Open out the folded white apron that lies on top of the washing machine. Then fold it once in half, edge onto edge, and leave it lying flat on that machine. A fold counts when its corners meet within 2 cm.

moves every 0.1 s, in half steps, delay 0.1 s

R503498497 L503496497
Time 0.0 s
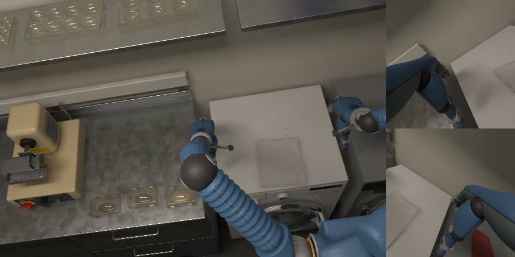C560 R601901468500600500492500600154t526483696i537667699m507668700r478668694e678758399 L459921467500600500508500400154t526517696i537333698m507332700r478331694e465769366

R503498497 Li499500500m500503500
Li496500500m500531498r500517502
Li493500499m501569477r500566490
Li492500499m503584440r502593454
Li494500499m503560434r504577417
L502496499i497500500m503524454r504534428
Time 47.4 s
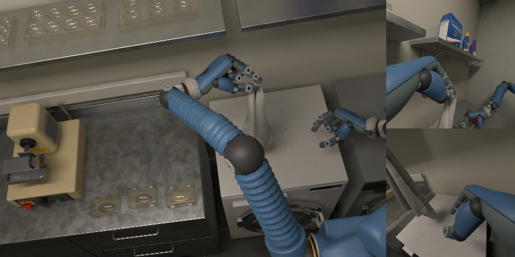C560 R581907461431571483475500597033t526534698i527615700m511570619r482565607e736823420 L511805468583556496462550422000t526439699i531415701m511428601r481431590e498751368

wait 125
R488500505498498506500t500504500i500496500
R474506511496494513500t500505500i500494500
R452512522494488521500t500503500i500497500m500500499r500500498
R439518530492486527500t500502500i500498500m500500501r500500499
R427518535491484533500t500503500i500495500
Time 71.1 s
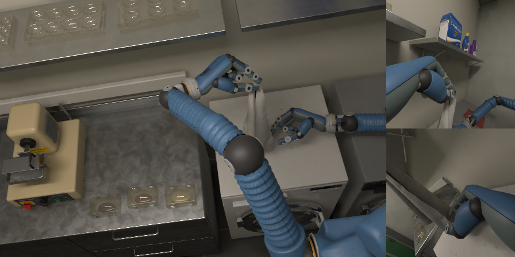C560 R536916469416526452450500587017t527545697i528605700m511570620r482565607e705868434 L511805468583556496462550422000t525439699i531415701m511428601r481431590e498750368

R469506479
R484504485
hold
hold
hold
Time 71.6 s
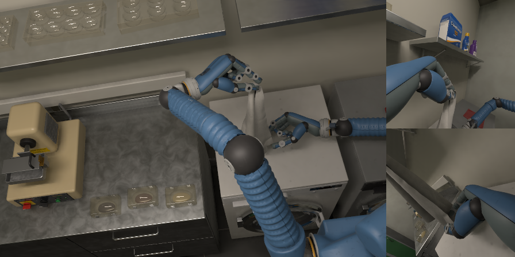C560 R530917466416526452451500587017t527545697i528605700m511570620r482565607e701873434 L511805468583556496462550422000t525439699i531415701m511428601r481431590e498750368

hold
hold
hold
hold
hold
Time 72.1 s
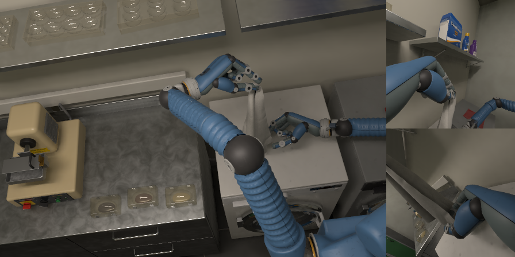C560 R530917466416526452451500587017t527545697i528605700m511570620r482565607e701873434 L511805468583556496462550422000t525439699i531415701m511428601r481431590e498750368

hold
hold
hold
hold
hold
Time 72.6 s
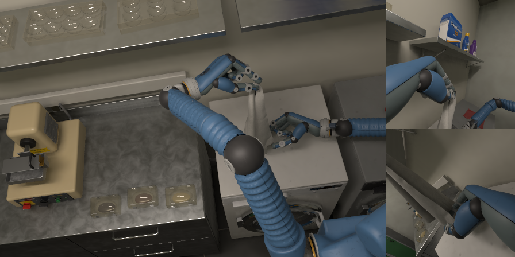C560 R530917466416526452451500587017t527545697i528605700m511570620r482565607e701873434 L511805468583556496462550422000t525439699i531415701m511428601r481431590e498750368

hold
hold
hold
hold
hold
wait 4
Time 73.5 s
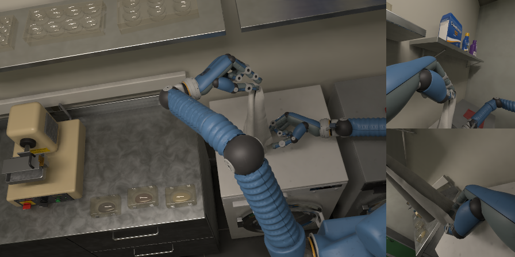C560 R530917466416526452451500587017t527545697i528605700m511570620r482565607e701873434 L511805468583556496462550422000t525439699i531415701m511428601r481431590e498750368

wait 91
Ri500499500
Rt500503500i500496500
hold
Rt499503500i500496500
Rt499503500i500496500
Ri500496500
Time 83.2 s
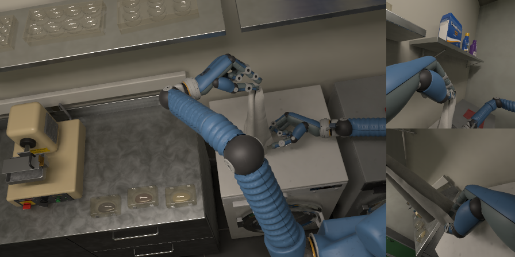C560 R530917466416526452451500587012t527548697i529602700m511570620r482565607e701873434 L511805468583556496462550422000t525439699i531415701m511428601r481431590e498750368

Rt500503500i500495500
Rt500503500i500495500
Ri501495500
Rt500503500i501495500
Rt500503500i501495500
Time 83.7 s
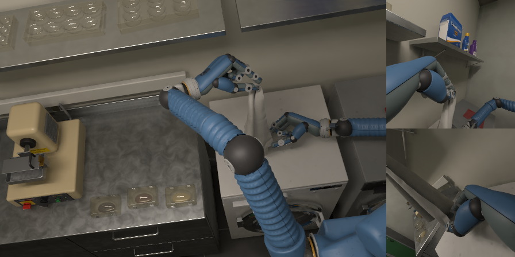C560 R530917466416526452451500587005t526552697i529594700m511570620r482565607e701873434 L511805468583556496462550422000t525439699i531415701m511428601r481431590e498750368

Rt500503500i500495500
Rt500503500i500495500
Rt500503500i501495500
Rt500503501i501495500
Rt500503500i501495499
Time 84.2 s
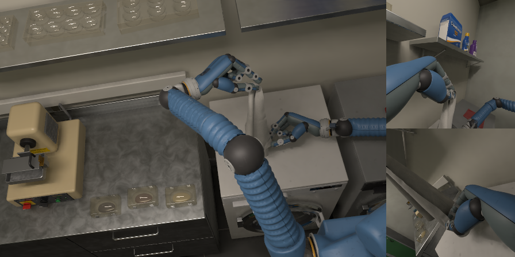C560 R530917466416526452451500587000t527556697i530587700m511570620r482565607e701873434 L511805468583556496462550422000t525439699i531415701m511428601r481431590e498750368

Rt499504500i500495499
Rt499505500
Rt500505500
Rt500507499
Rt500504499
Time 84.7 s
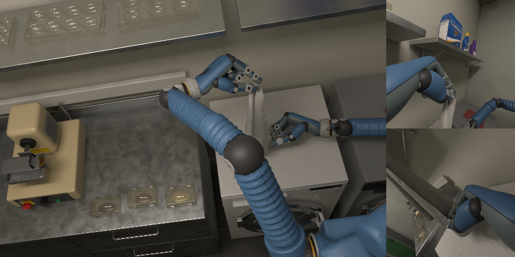C560 R530917466416526452451500587000t526559699i530584701m511570620r482565607e701873434 L511805468583556496462550422000t525439699i531415701m511428601r481431590e498750368

Rt500507498i501493498m500500497r500500497
Rt501510497i502490497m500499495r500500495
Rm500499495r500500495
Rm500500495r500500495
Rm500500495r500500495
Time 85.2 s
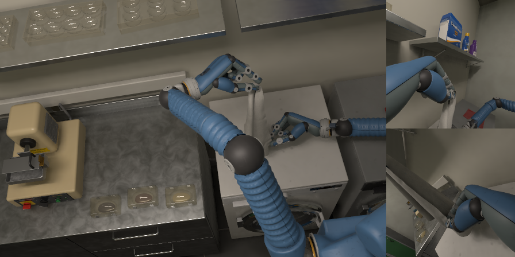C560 R530917466416526452451500587000t527560699i531583700m511569615r482565602e701873434 L511805468583556496462550422000t525439699i531415701m511428601r481431590e498750368

Rm500500495r500501495
Rm500500495r500501496e486488506
Rm500500495r500501496
Rm500500495r500501496e480478511
Rm500500495r500501496e482472512
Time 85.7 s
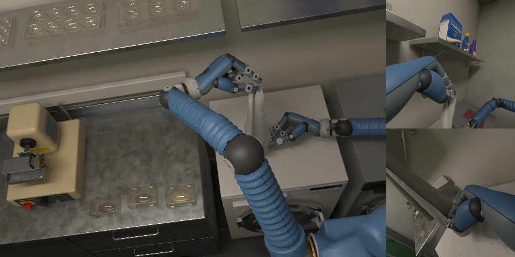C560 R530917466416526453451500587000t527560699i531583700m511570606r482566594e701872434 L511805468583556496462550422000t525439699i531415701m511428601r481431590e498750368

Rm500501497r500502497e480466513
Rm500502498e480464513
Rm500502498r500502499e473460515
R501498496e473456515
Re471454515
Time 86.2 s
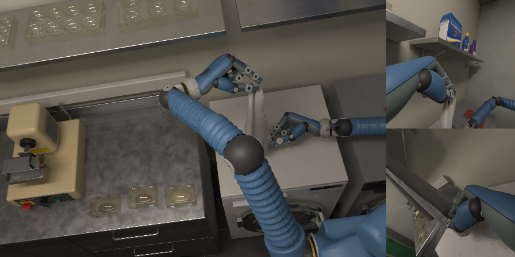C560 R530917466416526453451500587000t527560699i531583700m511572602r481569590e700867435 L511805468583556496462550422000t525439699i531415701m511428601r481431590e498750368

Re466450515
Re462442516
Re460434516
R510490493503500497500e471434513 L500500492
R522478488506498493500e494436507 L496504484
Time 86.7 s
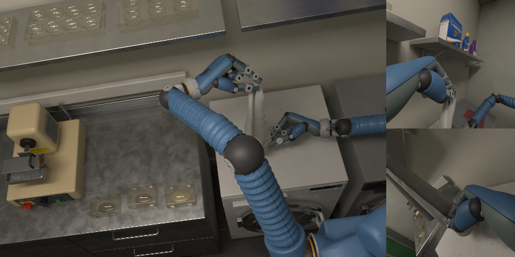C560 R530918466416525453451500587000t527560699i531583700m511572601r481569590e696858438 L511805468583556496462550422000t525439699i531415701m511428601r481431590e498750368

R542462479509496490500e525434499 L489512474498500501500
R561448468515496485500e552430492 L485518465495500503500
R574434461517494484500e565420485 L479522458493500504500
R581430457520494481500e575414478 L477526456493500504500
R580428454520494483500e568406474 L475526455493500504500e479510502
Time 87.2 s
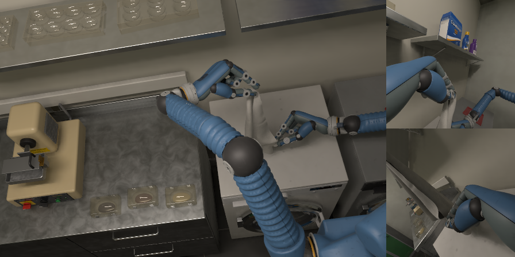C560 R540911462419536454450497587000t527560699i531583700m511572601r481569590e706848436 L508808463582557495462548421000t525439699i531415701m511428601r481431590e498750366

R578428452520494483500e560398471 L473528455493500504500
R575430451520494483500 L471530454493502504500
R573430448520494483500 L471528454493502504500
R568430443521492483500 L474528453493502504500
R566428438519492485500 L476528452493502504500
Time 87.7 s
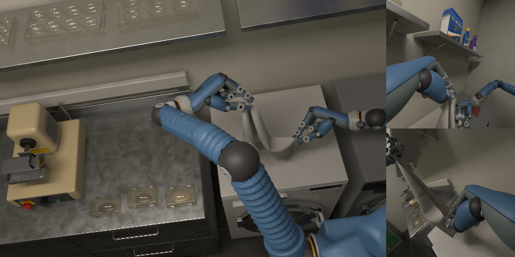C560 R559897456426554460448491585000t527560699i531583700m511572601r481569590e728838427 L502815453581558492462543418000t525439699i531415701m511428601r481431590e494749363

R561428434519492485500 L476530445493502504500
R553426430517492484500 L475534441492502506500
R544424427517492484500e512366449 L475536437492502506500
R540422426517492484500 L473538434493502504500
R540422426517494484500 L472538432493502504500
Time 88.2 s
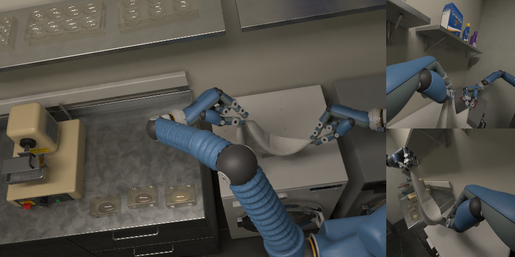C560 R574881446433567468445484582000t527560699i531583700m511572601r481569590e741818415 L496823442580560489461537416000t525439699i531415701m511428601r481431590e493749360

R540422426517494484500 L474540430493502504500
R541422429517496484500 L474538430493502504500e479506494
R543422431518496482500 L476538431493502504500
R542420433517496484500e518418424 L474538430493502504500
R543420435517496484500e520430423 L474538430493502504500
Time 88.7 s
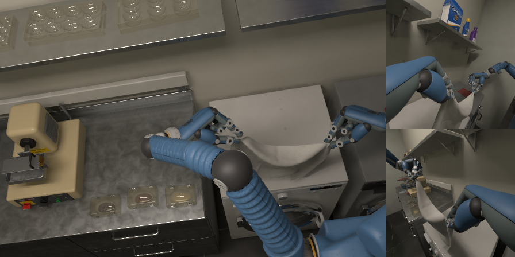C560 R584864433441577478443479579000t526560699i531583700m511572601r481569590e748798400 L490832427579560487460533414000t525439699i531415701m511428601r481431590e489749356

R543422435517496484500e523448427 L474538432495502505500
R542422439517498484500e525466434 L476538433495504505500
R539428445515498485500e525484449 L478534440495504505500
R532440453512498489500e519494462 L481528449493502504500
R524458467509498492500 L487518465
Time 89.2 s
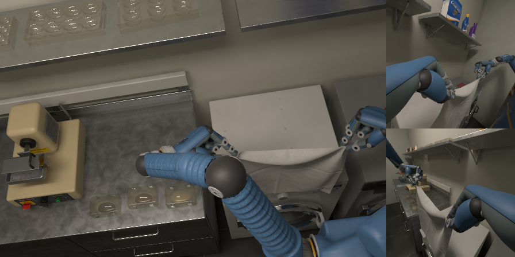C560 R594848421449585489441474576000t526560699i531583700m511572601r481569590e755788382 L484841413577561484460529413000t525439699i531415701m511428601r481431590e484749353

hold
R506492493
hold
R501496498498498499500 L502498499499502502500
hold
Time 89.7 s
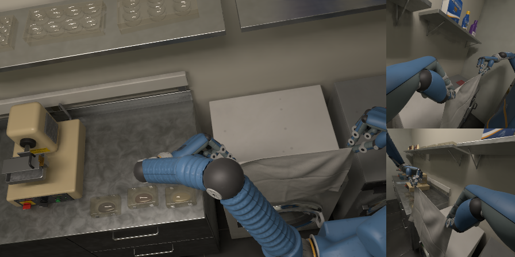C560 R596843417452587492439474575000t526560699i531584700m511572601r481569590e757787378 L482844409577562483459526413000t525439699i531415701m511428601r481431590e483750353

hold
hold
hold
hold
L501496498
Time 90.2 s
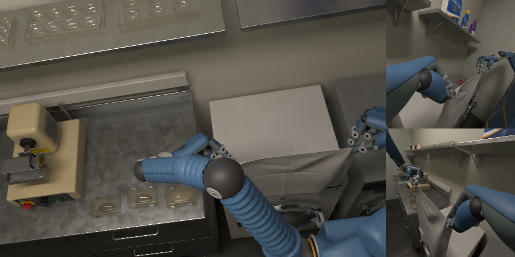C560 R596843417452587491439474575000t526560699i531584700m511572601r481569590e757787379 L482844408576562482459526413000t525439699i531415701m511428601r481431590e484750353

hold
L501496498
hold
hold
hold
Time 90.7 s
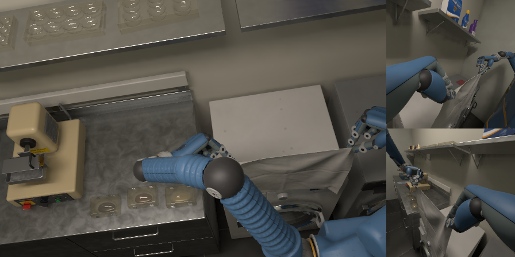C560 R596843417452587491439474575000t526560699i531584700m511572601r481569590e757787379 L481844408576562482459526413000t525439699i531415701m511428601r481431590e483750353

hold
hold
hold
hold
hold
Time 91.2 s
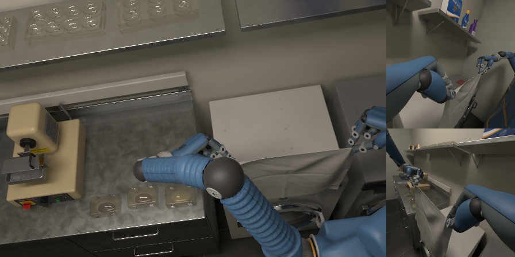C560 R596843417452587491439474575000t526560699i531584700m511572601r481569590e757787379 L481844408576562482459526413000t525439699i531415701m511428601r481431590e483750353

hold
hold
hold
hold
hold
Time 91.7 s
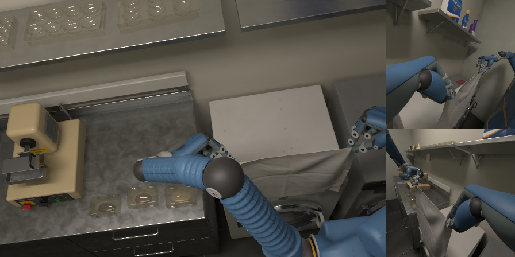C560 R596843417452587491439474575000t526560699i531584700m511572601r481569590e757787379 L481844408576562482459526413000t525439699i531415701m511428601r481431590e483750353

hold
hold
hold
hold
hold
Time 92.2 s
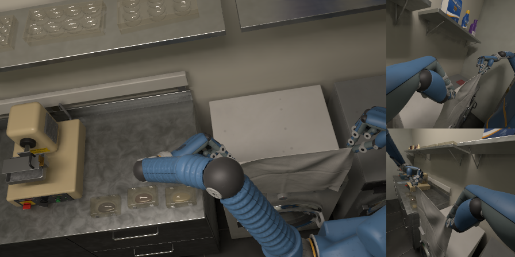C560 R596843417452587491439474575000t526560699i531584700m511572601r481569590e757787379 L481844408576562482459526413000t525439699i531415701m511428601r481431590e483750353

hold
hold
hold
hold
hold
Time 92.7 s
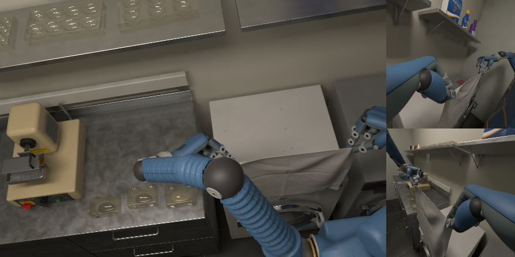C560 R596843417452587491439474575000t526560699i531584700m511572601r481569590e757787379 L481844408576562482459526413000t525439699i531415701m511428601r481431590e483750353

hold
hold
hold
hold
hold
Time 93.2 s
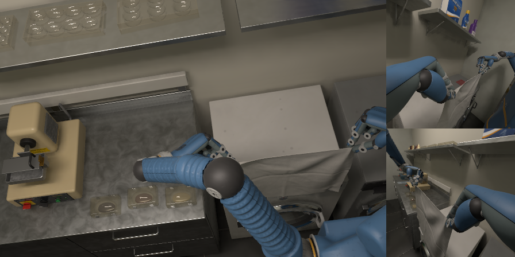C560 R596843417452587491439474575000t526560699i531583700m511572601r481569590e757787379 L481844408576562482459526413000t525439699i531415701m511428601r481431590e483750353

hold
hold
hold
hold
hold
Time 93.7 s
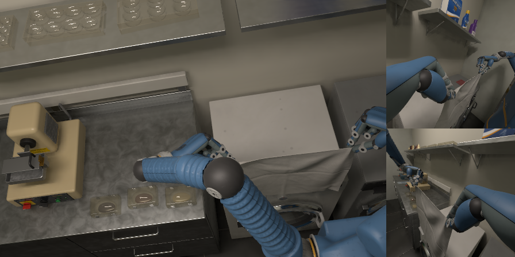C560 R596843417452587491439474575000t526560699i531583700m511572601r481569590e757787379 L481844408576562482459526413000t525439699i531415701m511428601r481431590e483750353

hold
hold
hold
hold
hold
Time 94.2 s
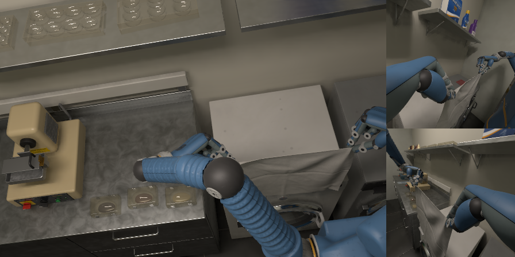C560 R596843417452587491439474575000t526560699i531583700m511572601r481569590e757787379 L481844408576562482459526413000t525439699i531415701m511428601r481431590e483750353

hold
hold
hold
hold
hold
hold
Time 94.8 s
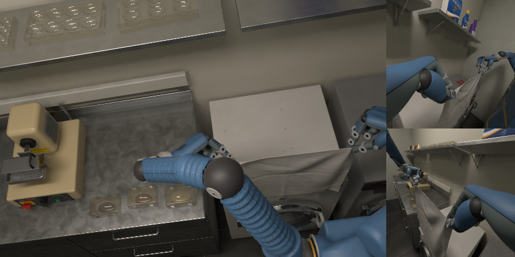C560 R596843417452587491439474575000t526560699i531583700m511572601r481569590e757787379 L481844408576562482459526413000t525439699i531415701m511428601r481431590e483750353

hold
hold
hold
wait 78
R502502499 L503500497
R504520499496494501500 L503518497
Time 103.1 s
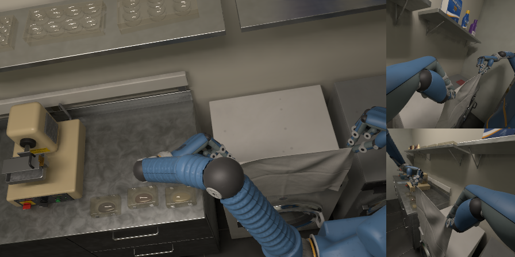C560 R596843417452587491439474575000t526560699i531583700m511572601r481569590e757787379 L481844408576562482459526413000t525439699i531415701m511428601r481431590e483750353

R504544499489488503500 L504540495498502501500
R504574501482480505500 L504572495495502503500
R503596503475474507500e506582566 L504592495493504502500e465540544
R503604503473474507500 L504602493493502504500e460544545
R504602501473476507500 L502596492495502505500e461544541
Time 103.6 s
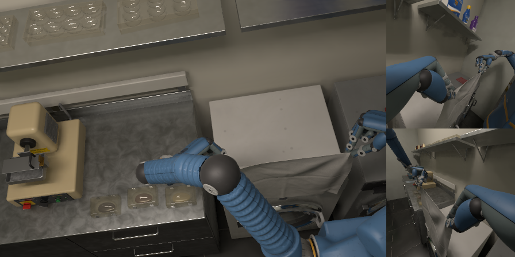C560 R596854417453586479432480570000t526560699i531584700m511572601r481569590e758795386 L482855408576562480457523413000t525439699i531415701m511428601r481431590e480754358

R503600503476478505500e493594567 L502594494495502505500e466544544
R502604509478480504500 L504596501496502505500e467552551
R502608523482486503500e484598564 L501602517496500505500e465560557
R501608542491496502500e483588553 L499602539498496506500e465564557
R500602558498504501500e484566541 L496598557500494506500e465566557
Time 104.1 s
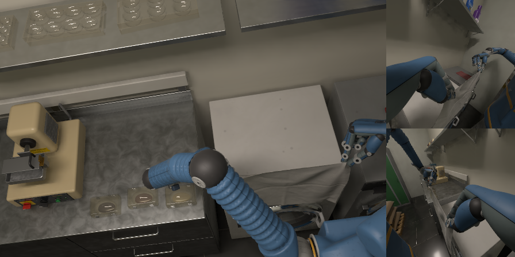C560 R596876417456579456421489560000t526560699i531584700m511572601r481569590e756815400 L482877408574562475455519413000t525439699i531415701m511428601r481431590e471764367

R500596566504510501500e480540534 L497592568502494507500e470568554
R499592570508514500500e477526531 L497590570502492507500e472570552
R500592573511516499500e472518532 L497588574502492507500e475572551
R499588577513516498500e465506534 L496586578505490505500
R498586579513516498500e460496536 L495582582507490506500
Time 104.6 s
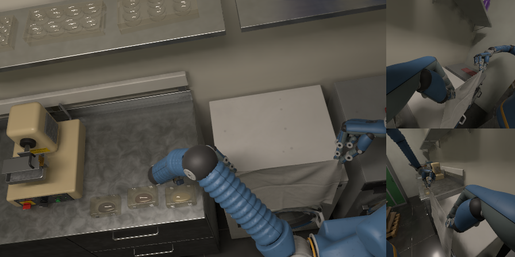C560 R595898432454579459424489564000t526560699i531584700m511572601r481569590e753826407 L481898422574563476457517411000t525439699i531415701m511428601r481431590e464780379

R497578582514516496500e447478541 L495576584507488506500
R497566582514516494500e432442543 L495564584509488507500
R496554580515516492500e399390546 L495552582509490505500
R499540568515514492500e365344542 L497538570510490503500
R501528554510512493500e351340534 L497528555508492502500
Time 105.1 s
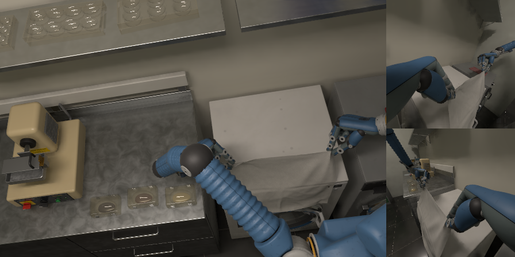C560 R593916451452583471431485571000t526560699i531583700m511572601r481569590e737814417 L479916443573566482461519410000t525439699i531415701m511428601r481431590e459798389

R505518547510510493500e362366525 L498520543508492502500
R504516545509510492500 L499516539507494504500
R501520546509510490500 L502518544507494504500
R499532562512512489500 L500528565508492502500
R495544582514516487500e360464531 L497542582510492503500
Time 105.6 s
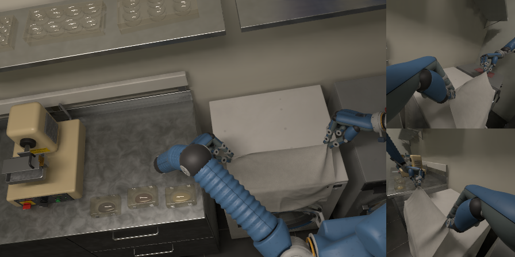C560 R593922462453586479436483575000t526560699i531583700m511572601r481569590e713794421 L478922453573567488464523409000t525439699i531415701m511428601r481431590e459805392

R491552597516518486500e349480534 L493552598510490503500
R490556601516520486500e349494532 L492556602512490503500
R492552602516520486500e352504530 L495552603512488501500
R494548600516520486500 L496548601513488504500
R493540598516520486500e337512516 L497540599517486505500
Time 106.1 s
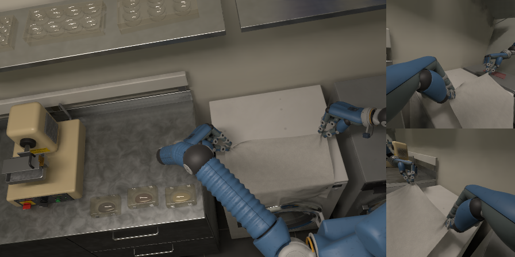C560 R591934484459591493444481581000t526560699i531583700m511572601r481569590e685792427 L476934475574567495468528409000t525439699i531415701m511428601r481431590e459823400

R493536598516518488500e321516507 L497532597519484507500
R491528595515518490500e325524502 L498526595521482508500
R491520597515518492500e358536503 L496520594520482510500
R491518595515518492500e390546506 L498518595520482510500
R493520596515518492500e408556509 L498518595520482510500
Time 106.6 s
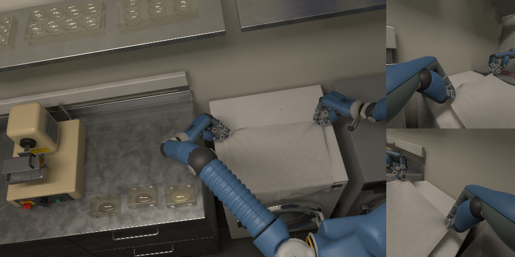C560 R589941504465594505451478585000t526560699i531583700m511572601r481569590e661794427 L475942495571570508474536411000t525439699i531415701m511428601r481431590e461835404

R491522595515518492500e414562509 L500518594520482510500
R491520595515520492500e419566508 L498518593520482510500
R490520593515520492500 L499516591520480510500
R492518587515518492500 L498516587521482508500
R493516575512514493500 L500512573517484507500
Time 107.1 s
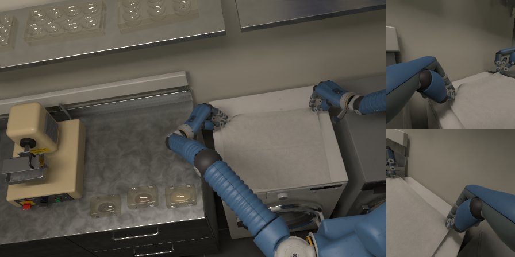C560 R587946526471595516461474588000t526560699i531583700m511572601r481569590e647804429 L473947517565572524481546413000t525439699i531415701m511428601r481431590e465847407

R494512557512512495500 L500510556513486506500
R499506533 L503502532509490505500
L504496514
hold
R503498497502502499500
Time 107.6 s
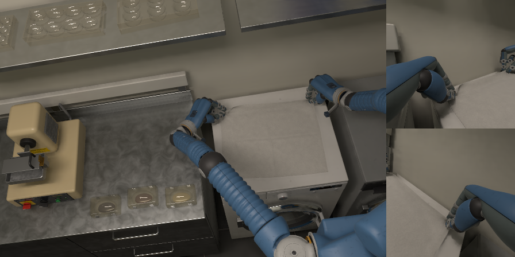C560 R586949539475594523466470589000t526560699i531583700m511572601r481569590e638812429 L472950529560572534485552416000t525439699i531415701m511428601r481431590e468856409

hold
hold
hold
hold
hold
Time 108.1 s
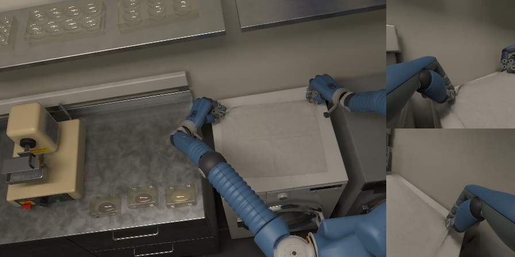C560 R586949539476594524467469589000t526560699i531583700m511572601r481569590e636813428 L472950530560572535486553416000t525439699i531415701m511428601r481431590e468856409

hold
hold
hold
hold
L504494495
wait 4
